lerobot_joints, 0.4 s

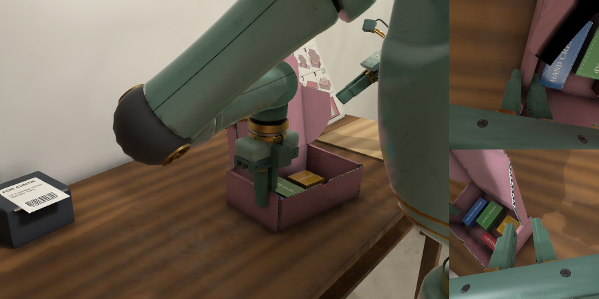R joints 22 37 -36 120 75 -70 12, 423 -78 180, 34 68 -65, 83 -54 -13, 22. L joints 32 45 -64 121 79 -110 110, 311 192 56, 1 0 -100, 17 -99 0, 9. Torso joints 390. Base. Camera -317 619 463, 81 -44 -38, -48 -88 0
{"right_j1.pos": 22.4, "right_j2.pos": 37.0, "right_j3.pos": -36.3, "right_j4.pos": 120.1, "right_j5.pos": 75.1, "right_j6.pos": -70.3, "right_j7.pos": 12.4, "right_grip.pos": 20, "left_j1.pos": 31.6, "left_j2.pos": 45.1, "left_j3.pos": -63.5, "left_j4.pos": 120.7, "left_j5.pos": 78.5, "left_j6.pos": -109.8, "left_j7.pos": 110.0, "left_grip.pos": 8, "t1.pos": 389.7, "forward.pos": 0.0, "left.pos": 0.0, "turn_left.pos": 0.0}

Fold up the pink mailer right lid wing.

{"right_j1.pos": 29.6, "right_j2.pos": 36.8, "right_j3.pos": -37.2, "right_j4.pos": 103.7, "right_j5.pos": 99.7, "right_j6.pos": -70.6, "right_j7.pos": -15.4, "right_grip.pos": 20, "left_j1.pos": 31.2, "left_j2.pos": 45.0, "left_j3.pos": -63.6, "left_j4.pos": 120.1, "left_j5.pos": 77.9, "left_j6.pos": -109.3, "left_j7.pos": 109.8, "left_grip.pos": 0, "t1.pos": 389.5, "forward.pos": 0.0, "left.pos": 0.0, "turn_left.pos": 0.0}
